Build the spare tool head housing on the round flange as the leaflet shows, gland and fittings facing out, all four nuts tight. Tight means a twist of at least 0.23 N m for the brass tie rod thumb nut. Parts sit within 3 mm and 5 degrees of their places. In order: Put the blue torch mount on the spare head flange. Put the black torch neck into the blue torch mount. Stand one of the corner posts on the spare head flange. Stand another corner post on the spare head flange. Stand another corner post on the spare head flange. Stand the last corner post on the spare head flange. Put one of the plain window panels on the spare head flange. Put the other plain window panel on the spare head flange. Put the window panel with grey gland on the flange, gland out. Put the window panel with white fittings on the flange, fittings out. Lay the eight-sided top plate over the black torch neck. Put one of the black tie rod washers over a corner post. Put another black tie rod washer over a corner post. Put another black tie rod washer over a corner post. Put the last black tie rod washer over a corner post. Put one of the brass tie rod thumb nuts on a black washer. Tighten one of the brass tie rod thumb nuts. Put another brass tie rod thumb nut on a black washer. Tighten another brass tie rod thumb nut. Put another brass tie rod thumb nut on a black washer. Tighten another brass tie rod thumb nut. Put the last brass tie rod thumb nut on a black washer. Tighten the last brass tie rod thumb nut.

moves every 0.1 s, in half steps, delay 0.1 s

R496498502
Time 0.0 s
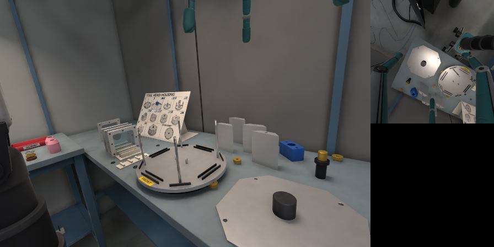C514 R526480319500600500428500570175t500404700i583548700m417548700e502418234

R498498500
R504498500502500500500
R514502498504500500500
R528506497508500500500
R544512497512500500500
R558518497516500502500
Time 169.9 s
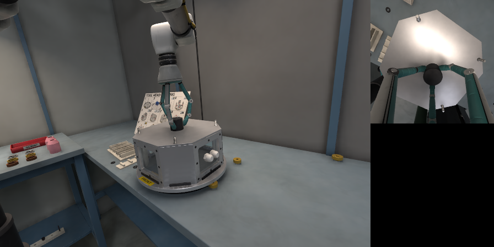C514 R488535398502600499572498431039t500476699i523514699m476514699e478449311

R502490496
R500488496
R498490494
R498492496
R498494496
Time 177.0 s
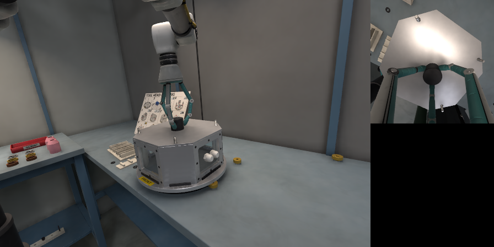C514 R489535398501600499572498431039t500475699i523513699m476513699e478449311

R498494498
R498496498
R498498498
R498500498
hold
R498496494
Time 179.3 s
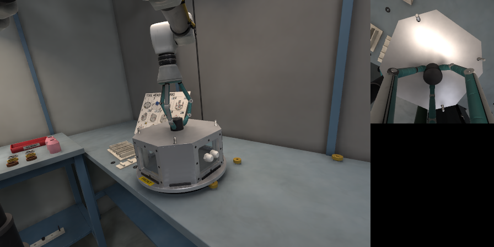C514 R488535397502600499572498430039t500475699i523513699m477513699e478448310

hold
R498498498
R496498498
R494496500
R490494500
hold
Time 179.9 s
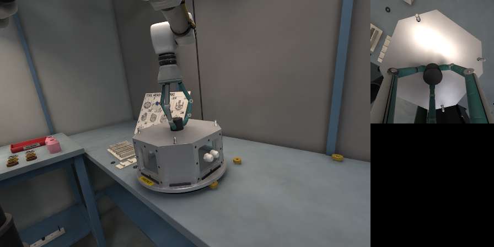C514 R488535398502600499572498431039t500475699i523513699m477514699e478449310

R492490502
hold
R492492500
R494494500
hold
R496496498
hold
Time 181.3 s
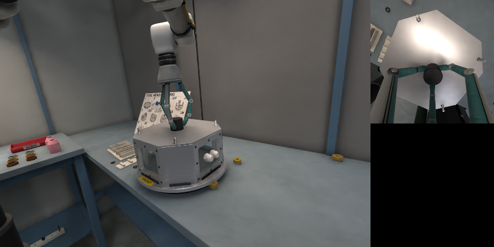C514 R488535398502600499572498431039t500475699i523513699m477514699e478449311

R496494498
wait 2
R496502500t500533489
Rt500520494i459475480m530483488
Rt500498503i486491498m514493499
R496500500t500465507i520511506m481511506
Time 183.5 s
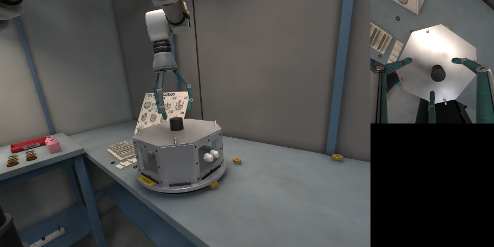C514 R483524406502600499572498431119t500433700i556532700m442534700e479449315

R413524646502502502500t500511500i489494500m510494500
R415544646t500511500i489494500m510494500
R417560642504502504500t500511500i489494500m510494500
R423576634t500512498i490494491m510494498e493538640
R429590629504500504500t500512487i490494480m510494487e485538632
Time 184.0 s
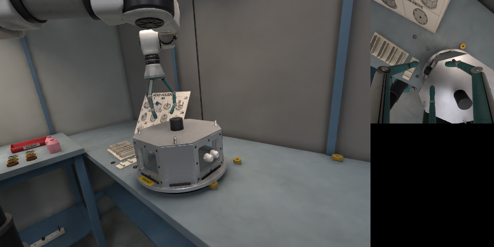C514 R468531434500600500572500430081t500452700i539522699m459524700e484456344

R436606619t500512477i490494471m510494478
R444620609504500502500t500512472i491495478m510494472
R452634595504500502500t500511482i492496489m509495481
R460646583504502502500t500505492i498499497m507496491
R471648567t500502499i497499500m502499499
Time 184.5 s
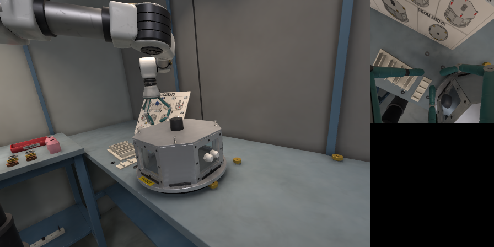C514 R457554457498600500571502430040t500473668i522513667m477513668e480464369

R479646552t500502499i498499499m501499499
R487620534504500500500t500507497i492495497m506496497
R494588520t500502500i500499500m501499500
R498554510
R498530504
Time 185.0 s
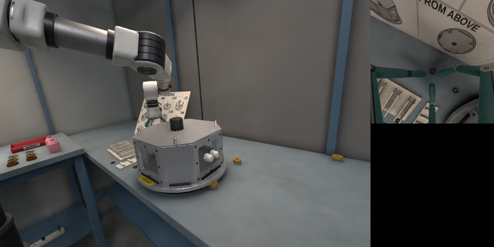C514 R454578466497600501571503430030t500478666i518510666m481510666e473476381

Ri501501501
hold
hold
R496498498
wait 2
R498508496
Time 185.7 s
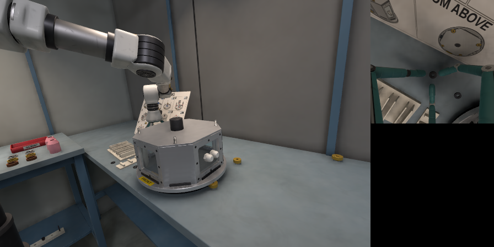C514 R454581466497600502571503430034t500477667i520512668m480511667e472478382

R498516496
R498522496
R498518498
R498512498
R498506498
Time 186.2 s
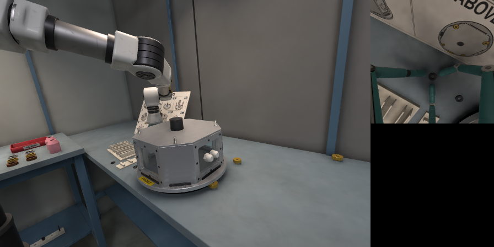C514 R454585466497600502571503430034t500477667i520512668m480511667e472479382

hold
R498500498
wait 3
Rt500502500i498499500m502499500
Rt500505500i496498500m504498500
hold
Rt500505500i496498500m504498500
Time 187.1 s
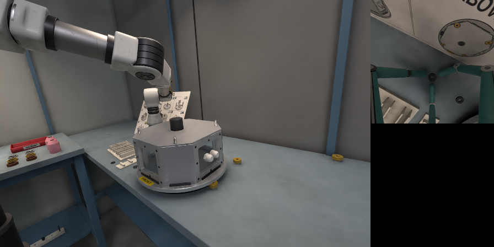C514 R454585466497600502571503430029t500479667i518510667m482510667e471480382

Rt500505501i496498501m504498501
R498500498i496498501m504498501
R498500498t500504500i496498500m504498500
Rt500505500i496497500m504497500
R498500498t500505500i499500500m501500500
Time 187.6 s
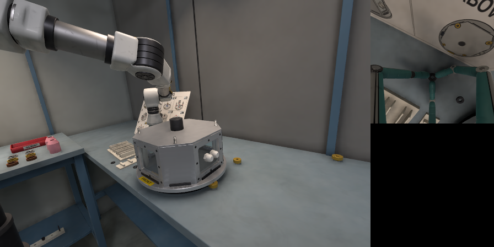C514 R454585466497600502571504430016t500487667i513507668m488507668e471480382

Rt500502499i496498498m504498498
R498500498t500502498i495497497m505497497
hold
hold
Rm505498498
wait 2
R498490498t500503498i494498497m506497497
R500482498
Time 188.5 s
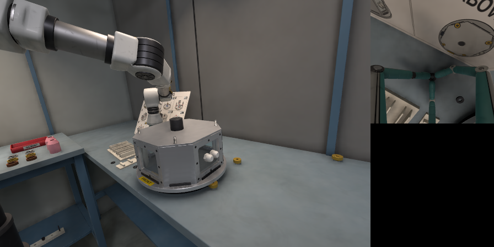C514 R454585466497600502571504430013t500489667i512507667m488507667e471480382

R506464494t500504497i493497496m507497496
R514442488502498500500t500505497i492496496m508496496
R528412479502488500500
R543382469500476500500t500506497i491495495m509495495
R553360459500464500500
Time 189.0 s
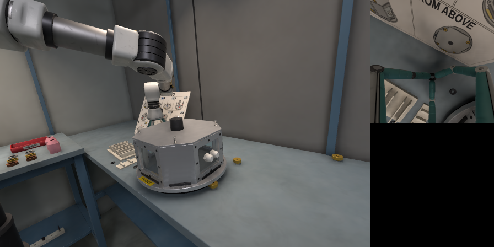C514 R457576464497600503573504432013t500489666i512507667m488506667e474477379

R561350453498456498500t500507496i490494494m511494494
R567348445498452498500
R571350437498450500500
R578358428498450500500
R582368416498452500500
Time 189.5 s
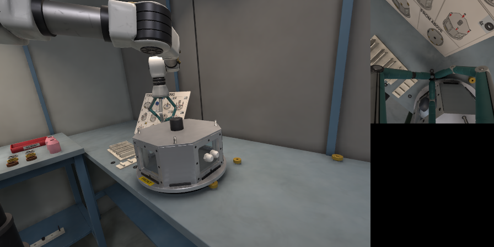C514 R469548454497600502590503456013t500489666i512507667m488506667e480465366

R586394402498464500500
R584422394498476500500
R568460407
R547488431
R525502459
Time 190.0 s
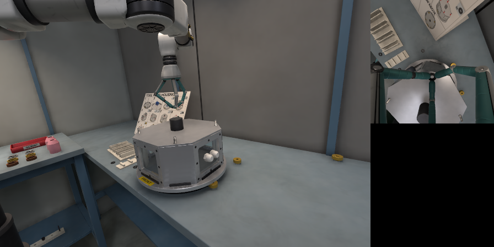C514 R485532436497600501597503475013t500489666i512507667m488506667e484457347

R510506478
hold
R500500494
hold
hold
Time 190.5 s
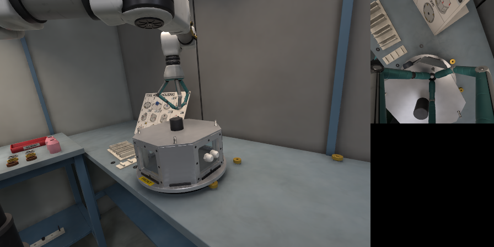C514 R488533432497600501597503475013t500489666i512507667m488506667e484456343

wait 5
R498498498
hold
hold
R498514500
R498530500i489493493m511494493
R498542500
R498542500502500500500
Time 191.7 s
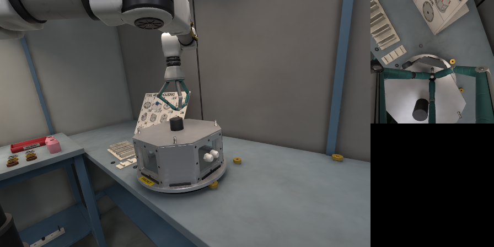C514 R488535432497600500597503475013t500489666i512507667m488506667e484456343

R498534498
R498524500
hold
hold
hold
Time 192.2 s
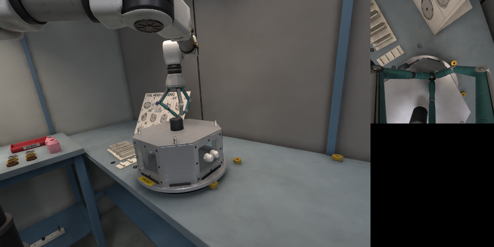C514 R488542433497600501597503475013t500488666i512506667m488506667e484458343

R496498498
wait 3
R498510498
R498522498
R498522498
hold
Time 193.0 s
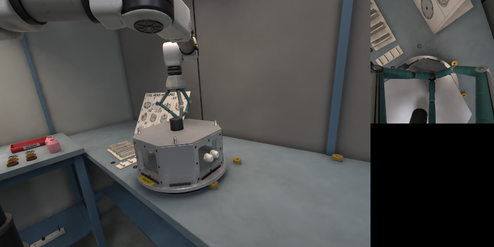C514 R488543432497600501597503475013t500488666i512506667m488506667e484458343

hold
hold
hold
Rt500504498i495496497m506497497
R498494498t500501500i499500500m501500500
R498490498t500499500i501500500m499500500
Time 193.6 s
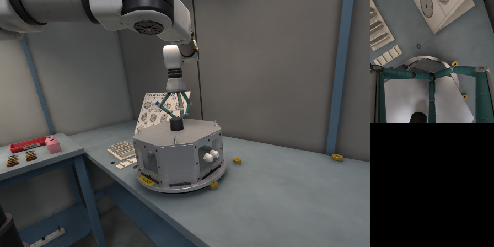C514 R488545433497600501597503475013t500488666i512506667m488506667e484458343

R498482498t500498500i502501500m498501500
R496468498t500497500i502502500m497502500
R492454502500502500500t500493500i505504500m495504500
R474444511500510500500t500491500i506504500m493504500
R451446525500522500500t500493501i505503500
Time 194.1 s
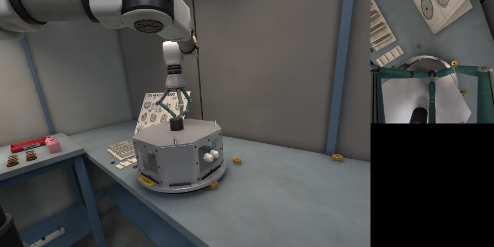C514 R488541433497600501597503475024t500482667i516509667m484509667e484458343

R421464548500542500500e499500544
R401492564498562502500m499501500e497506564
R399534570498576502500e492520578
R407574564498582502500e491530572
R429612547500584500500
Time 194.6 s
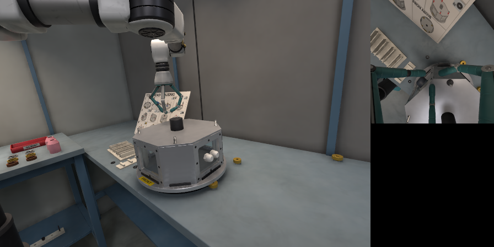C514 R473538443497600502583504444034t500477667i520511667m480512667e483458352

R451634529500580500500
R474646511502562500500
R488650500502538500500
R498640490
R504622486
